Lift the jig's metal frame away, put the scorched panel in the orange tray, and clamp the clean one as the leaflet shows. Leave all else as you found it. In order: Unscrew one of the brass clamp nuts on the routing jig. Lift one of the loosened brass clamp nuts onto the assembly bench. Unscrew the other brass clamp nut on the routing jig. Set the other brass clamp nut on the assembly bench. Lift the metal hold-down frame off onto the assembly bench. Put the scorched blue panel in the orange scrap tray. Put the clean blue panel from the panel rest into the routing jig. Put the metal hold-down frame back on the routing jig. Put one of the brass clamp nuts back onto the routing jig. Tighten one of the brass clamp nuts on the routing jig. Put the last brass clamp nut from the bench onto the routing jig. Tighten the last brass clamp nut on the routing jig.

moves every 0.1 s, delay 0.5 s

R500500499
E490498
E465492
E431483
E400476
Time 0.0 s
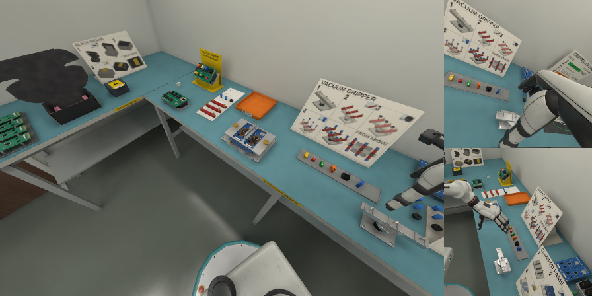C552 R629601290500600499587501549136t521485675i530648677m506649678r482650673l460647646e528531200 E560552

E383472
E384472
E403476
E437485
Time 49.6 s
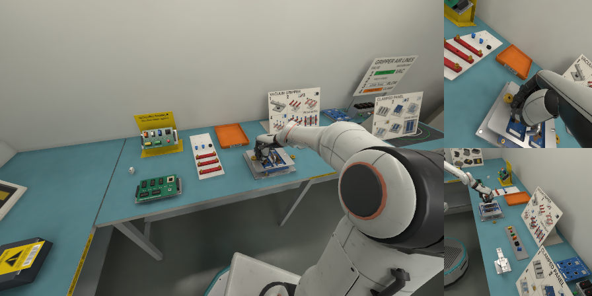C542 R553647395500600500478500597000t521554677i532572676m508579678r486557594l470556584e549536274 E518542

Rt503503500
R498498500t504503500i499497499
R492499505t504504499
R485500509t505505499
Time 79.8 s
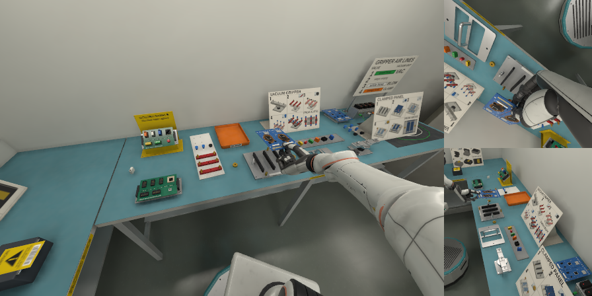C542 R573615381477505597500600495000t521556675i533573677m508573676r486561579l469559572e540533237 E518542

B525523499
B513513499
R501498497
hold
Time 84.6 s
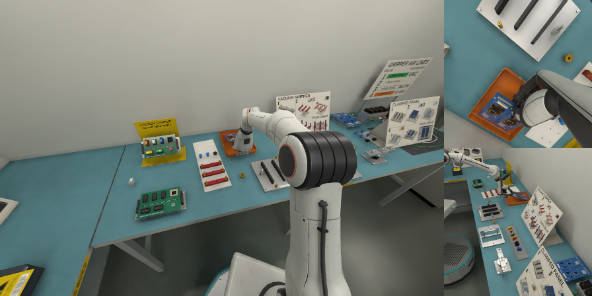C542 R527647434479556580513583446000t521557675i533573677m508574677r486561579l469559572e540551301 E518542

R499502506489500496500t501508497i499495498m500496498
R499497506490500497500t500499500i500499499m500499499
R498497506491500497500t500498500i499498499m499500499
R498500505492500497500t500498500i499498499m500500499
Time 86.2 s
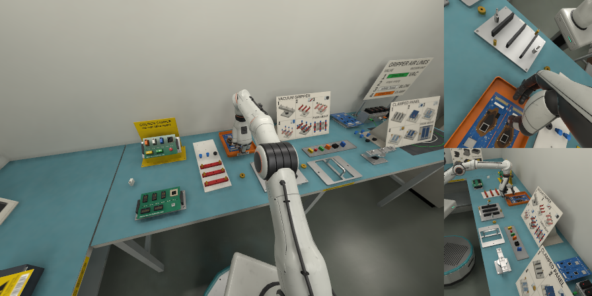C542 R528649430487586550520551416041t521535677i534598678m509597678r486557588l469556582e536575321 E518542

R504471483497496498500t500501500i500499500
R506465473495493497500t500504499i500498499m500498499
R508473466492489495500t500501500i500499500m500499500
R508478463491487494500t500502500
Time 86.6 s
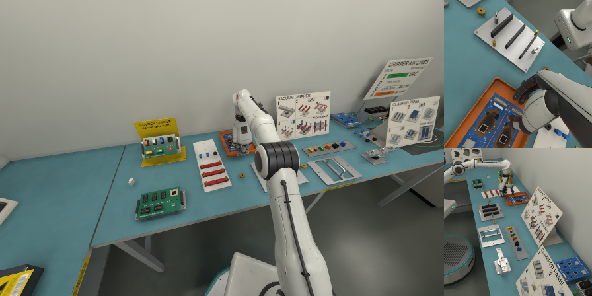C542 R528649430488586549520551416039t521536677i534597678m509597678r486557592l470555584e536575321 E518542

R508479462490487493500t501512497i499495499m500495498r500500497l500500498
R509478461490487493500t500502500i500498500m500497500r499500500l500500501
R509478462489487493500t500502500m500499500l500500501
R508478462489487493500t500508498i500496499m500496499r500501498l500501498
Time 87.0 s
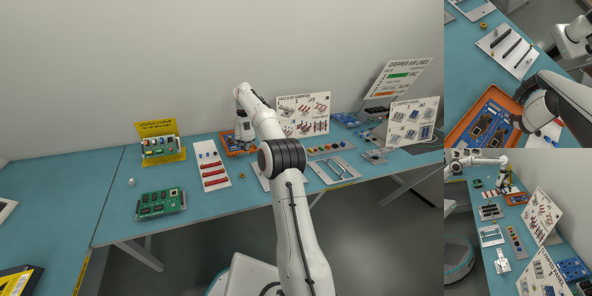C542 R530638419486590542532544416035t522539676i533595677m509595677r486557594l470555584e536566315 E518542

R507479462489487493500t499499501i500498501m500498501r500500501l501500500
R507480461489487492500t499501501i500497500m500497501
R507481461489486492500t499498502i501498501m500498502
R506482462489486493500t500503500i500495500m500495500
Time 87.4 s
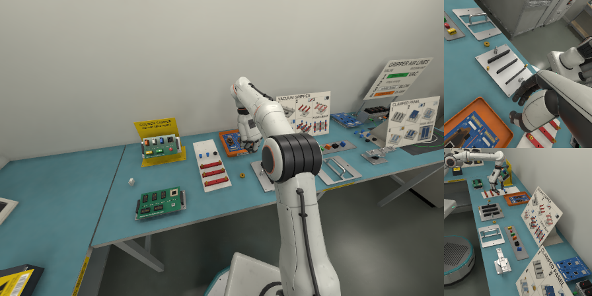C542 R533629402487595527552530420028t522543676i533593678m509592677r485557593l470555585e536556306 E518542

R506482463490486493500t501500500i500499500m500499500
R504487473493477494500t501510498i499495499m500495498r500500498l500500498
R502494487496463496500t500499500i500499500m500499500r500500499l500501500
R501499496498455498500t501509497i499494498m500494498r500500498l500500498
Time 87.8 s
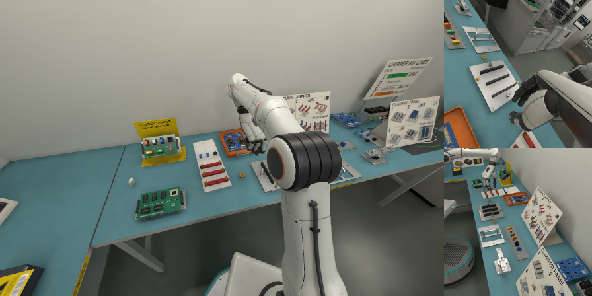C542 R536620385493599511570513430023t521545677i534589678m509589678r486557594l470555585e535548296 E518542

R501499498499451499500t499496501i501500500m500501501r500500501l500500501
R501498498501450500500t500504499i500498499m500498499r500500499l501500500
R500498498501451500500t501510497i500496499m500496498r500501497l501501497
R500498498501451500500t500497501i500501501m500501501r500500501l501500501
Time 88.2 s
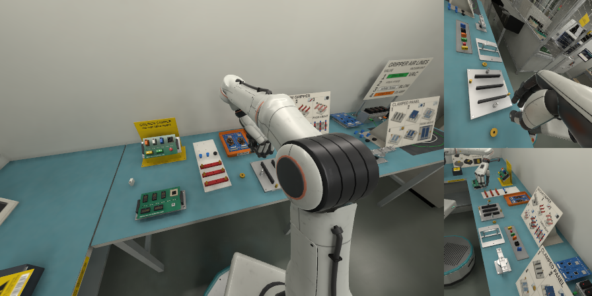C542 R538615374499600501592502461012t522552676i533585678m509584677r486557593l470556584e535540282 E518542

R500498499502451501500r500500502
R500498498502452501500l500499502
R500498498502459501500
R501498499502467501500i500501500
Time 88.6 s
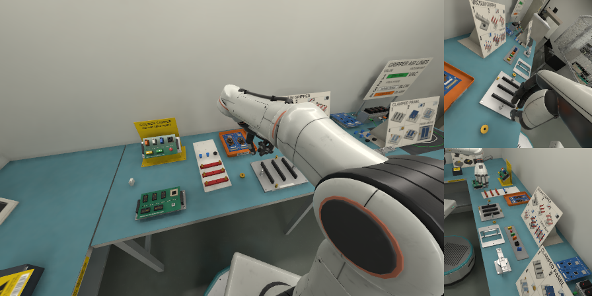C542 R538615373500600498594501534007t522554675i533582677m509582676r486557592l470556583e540533261 E518542

R502499499502471501500
R502499499502474501500
R501499499502476501500
R501498500501477501500
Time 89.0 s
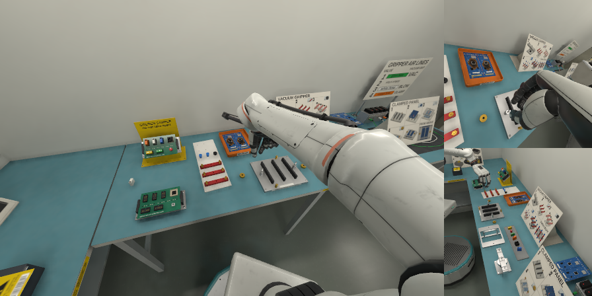C542 R538615372501600497550502587015t522548676i534584678m509585678r486557594l470555584e545532243 E518542

R501498500501477501500
R501499500501477502500
R501499499500477502500
R501499500500476501500
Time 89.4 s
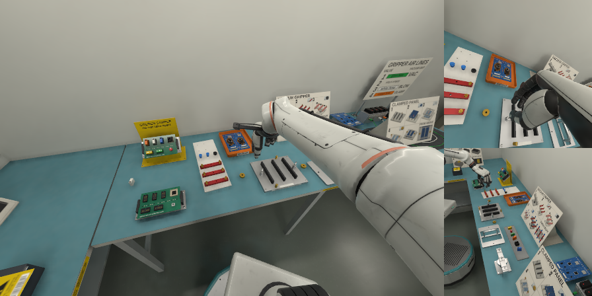C542 R539615372502600498510501599016t522548676i534585678m509585678r486557594l470555584e545532239 E518542

R501499500500475501500
R502499500500472501500
R502500500500470501500
R501500500500467501500
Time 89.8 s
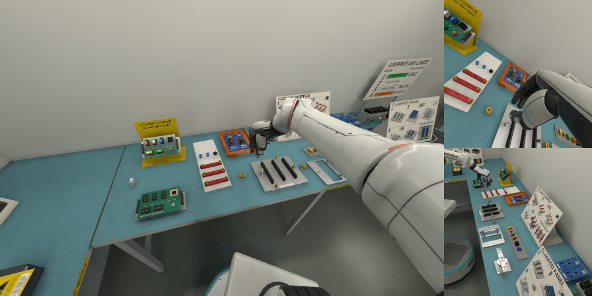C542 R539615373501600499474501597016t522548676i534585678m509585678r486557594l470555584e544532242 E518542

R501500500499464501500
R501500500499470501500
R501500500499485502500
R501499499498496501500
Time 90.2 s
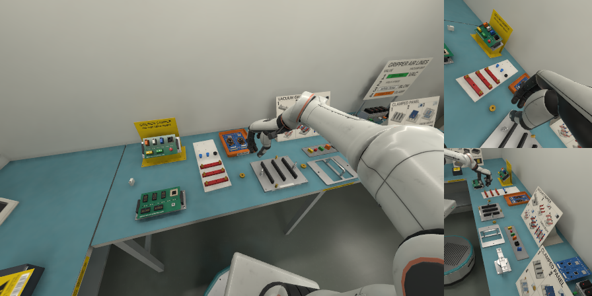C542 R540615373502600500437501578016t522548676i534585678m509585678r486557594l470555584e545532251 E518542

hold
hold
B501499500
B503496500
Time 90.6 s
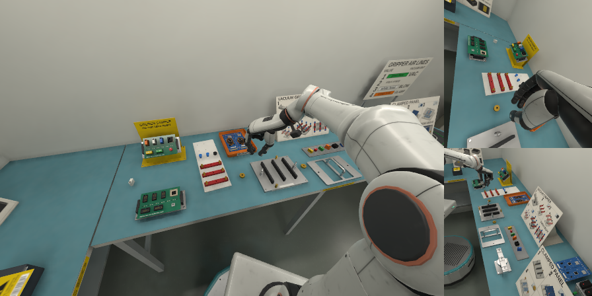C542 R540615374501600501411500546016t522548676i534585678m509585678r486557594l470555584e548534263 E518542

B507492500
B511487500
B514482500
B518477500
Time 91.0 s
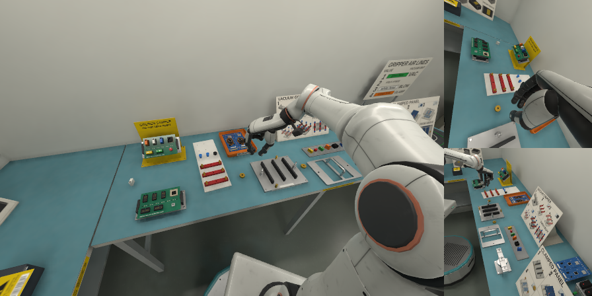C542 R540615374501600500411501546016t522548676i534585678m509585678r486557594l470555584e548534264 E518542

B522474499
B526470499
B529465500
B531462500
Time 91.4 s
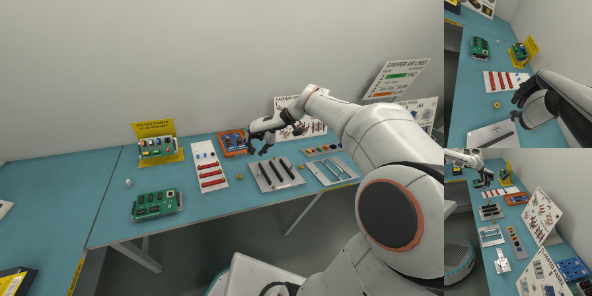C542 R540615374501600500411501546016t522548676i534585678m509585678r486557594l470555584e549534264 E518542

B534458499
B536456499
B538454500
B540451500
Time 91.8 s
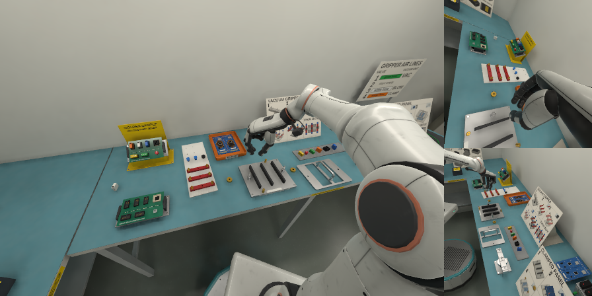C542 R540615374501600500411501546016t522548676i534585678m509585678r486557594l470555584e549534264 E518542

B543448499
B544447499
B544446499
B545445499
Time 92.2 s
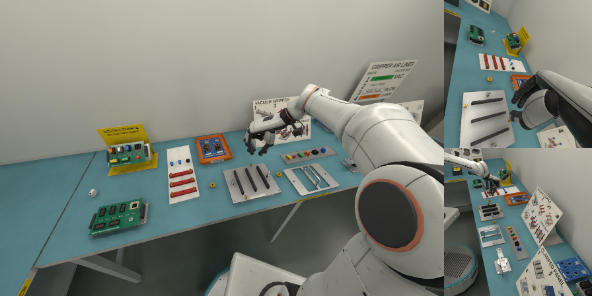C542 R540615374501600500411501546016t522548676i534585678m509585678r486557594l470555584e548534264 E518542

B547444499
B547444500
B546444500
B545445499
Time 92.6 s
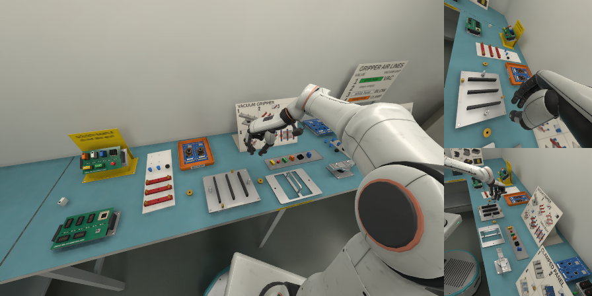C542 R540615374501600500411501546016t522548676i534585678m509585678r486557594l470555584e548534264 E518542

B544447499
B543447499
B542449499
B540452500
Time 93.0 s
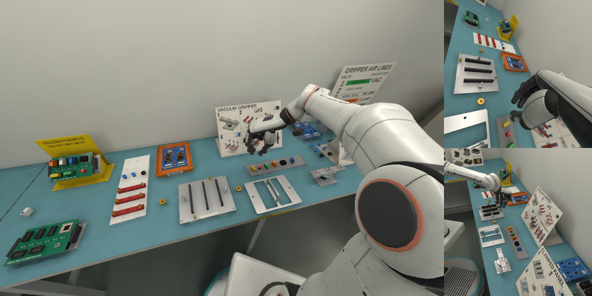C542 R540615374501600500411501546016t522548676i534585678m509585678r486557594l470555584e548534264 E518542

B537455500
B535457499
B533460499
B530464500
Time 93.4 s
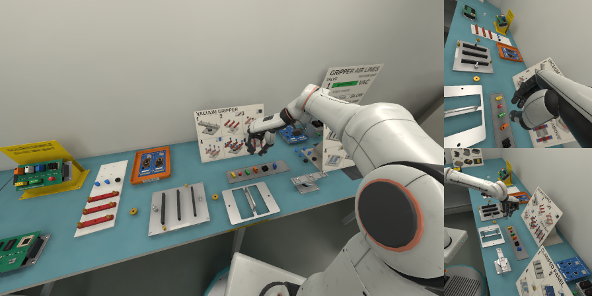C542 R540615374501600500411501546016t522548676i534585678m509585678r486557594l470555584e548534264 E518542

B527467500
B524471499
B520476499
B517480500
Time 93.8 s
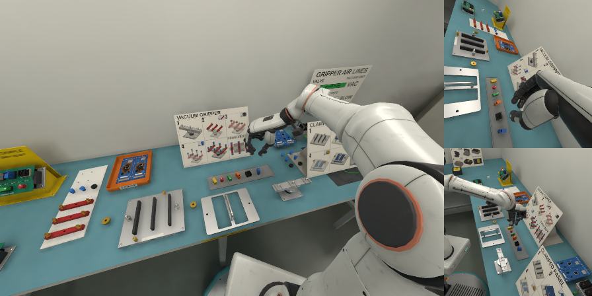C542 R540615374501600500411501546016t522548676i534585678m509585678r486557594l470555584e548534264 E518542

B513485500
B509489500
B505493500
hold
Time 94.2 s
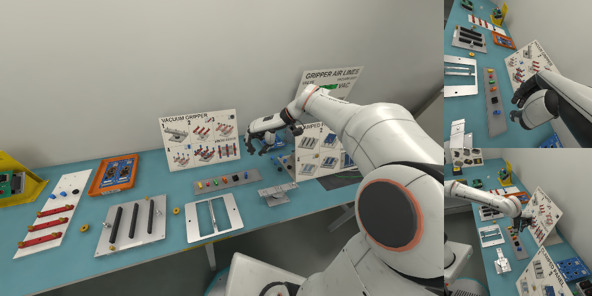C542 R540615374501600500411501546016t522548676i534585678m509585678r486557594l470555584e548534264 E518542

hold
hold
hold
R504504514500495494500
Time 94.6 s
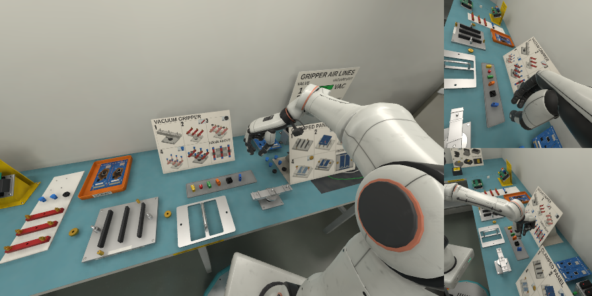C542 R540615374501600500411501546016t522548676i534585678m509585678r486557594l470555584e548534264 E518542

R507509528499491488500
R509513535498489486500
R511512534498489486500
R511510533499489486500
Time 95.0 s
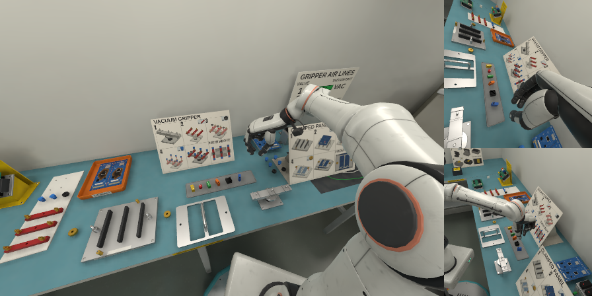C542 R540615374501600500411501546016t522548676i534585678m509585678r486557594l470555584e548534264 E518542

R511510532500489486500
R511511532500489486500
R511512532500489486500
R510513532499489485500
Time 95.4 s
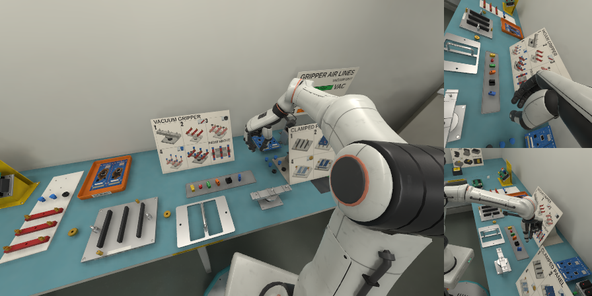C542 R545620387520598498407520531016t522548676i534585678m509585678r486557594l470555584e549539281 E518542

R509513531499489486500
R507515531500489486500
R504518530500489486500
R501522526500489486500
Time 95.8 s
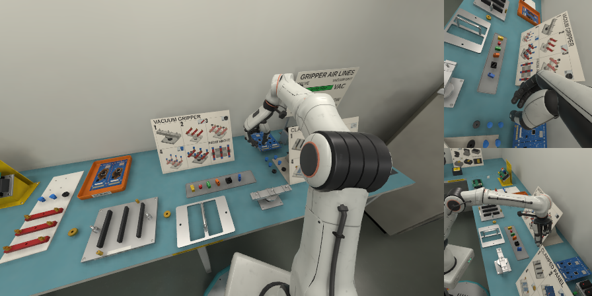C542 R551624403540592502409540515016t522548677i534585678m509585678r486557594l470555584e548549299 E518542

R500525524500489486500
R499523520499490487500
R498520516500492489500
R498514511500494493500
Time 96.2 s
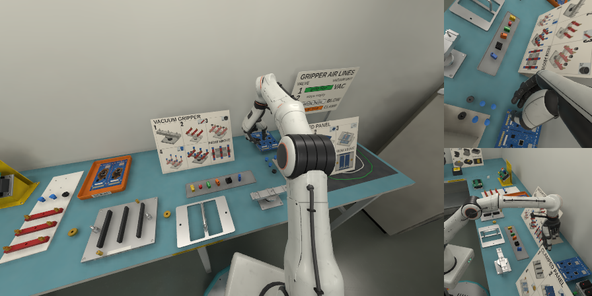C542 R555631417557581508418558499016t522548677i534585678m509585678r486557594l470555584e544564314 E518542

R499508506500496495500
R500504503
R501501501501499499500
hold
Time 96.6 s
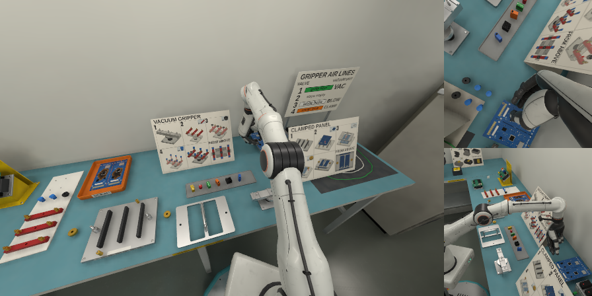C542 R555641427570570515431572487016t522548677i534585678m509585678r486557594l470555584e539578323 E518542

hold
hold
R499509498
R497520498500499501500
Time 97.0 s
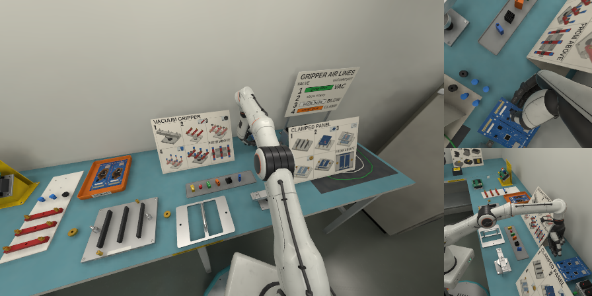C542 R555643430573566518435575485016t522548677i534585678m509585678r486557594l470555584e537581325 E518542

R497525498
R499522498
R501517498
R505511499
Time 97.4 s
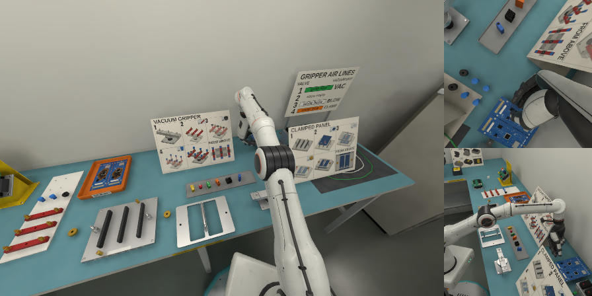C542 R555644430573566518435575485016t522548677i534585678m509585678r486557594l470555584e537581325 E518542

R510505501
R514501502
R516499502
R515499502m500502500
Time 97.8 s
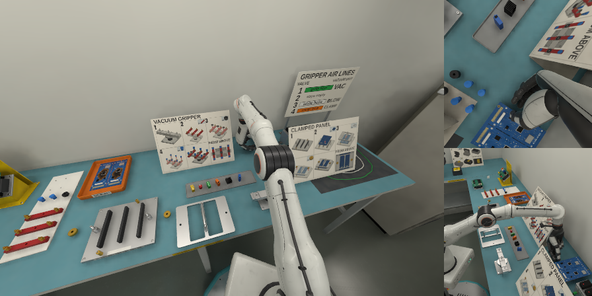C542 R554655429572566518435575484016t522548677i534585678m509585678r486557594l470555584e537581325 E518542

R510499501
hold
hold
Rt500503500i500498500m500499500
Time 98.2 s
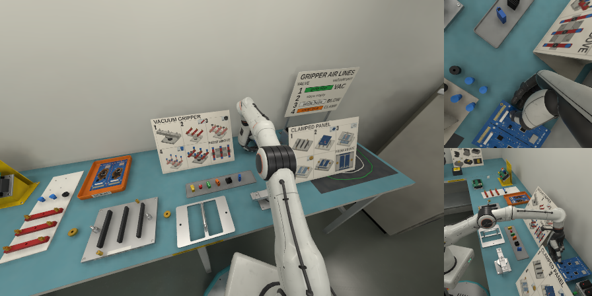C542 R559656431572567519435574484015t522548677i534585678m509584678r486557594l470555584e539582326 E518542

Rt500505500i500495500m500496500
hold
Rt500504500i500495500m500496500
Rt500499500i500495500m500501500
Rt500507498i499497499m500497499
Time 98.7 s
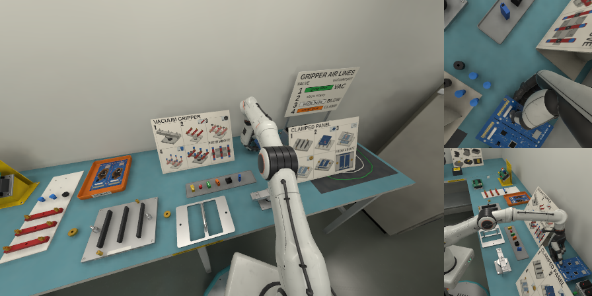C542 R561656431572567519435574484015t522548677i534585678m509584677r486557594l470555584e540583326 E518542

Rr500500498l501501498
Rt500510497i499496498m500495498r500501496l501501497
Ri499495498
Rt501509497i499494498r500501497l500500497
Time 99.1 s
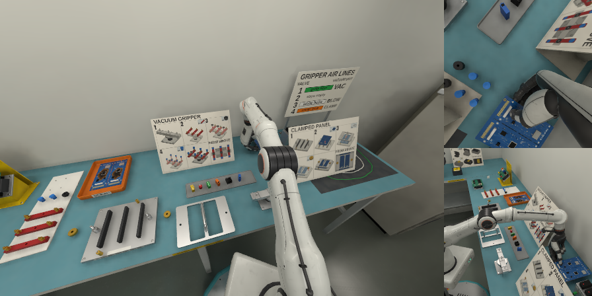C542 R561656431572567519435574484008t522551677i534580678m509581678r486557594l470555584e540583326 E518542

Rt501509498i499494498m499496499r500501497l500500498
Rt501510497i499493498l500500498
Rt501511497m499495498r500500498
Rt501512496
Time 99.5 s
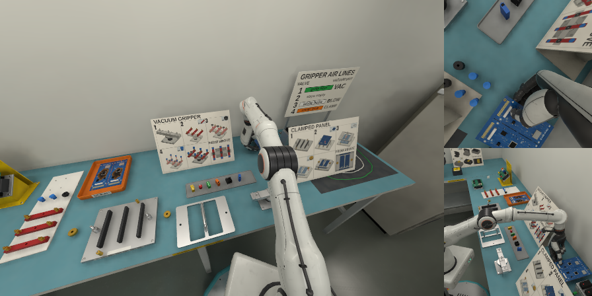C542 R561656431572567519435574484005t521554676i533580678m509580677r486557591l470556582e540583326 E518542

R501495499501500497500t501513495i498492497m500495497r500500499l500501499
R501490499502500494500t502514495m500494497r500501499
R501486499502500492500
R502484499502500491500t502514495i499492497m500493497r500501498l501500499
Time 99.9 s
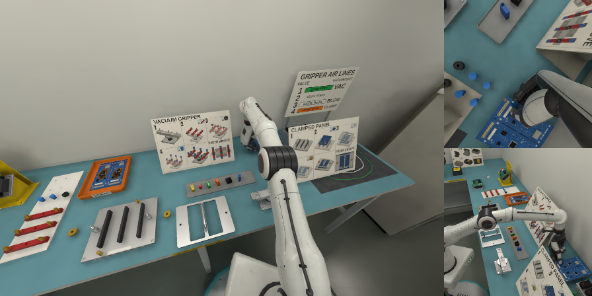C542 R561656431572567519435575484004t521554676i534579678m508579677r486558588l470556579e540582326 E518542

R503482499503500490500
R505480500503500489500t501515495l501500499
R507480501503500489500i498493498m499494498l500500499
R508479500503500489500t502516494r499500499
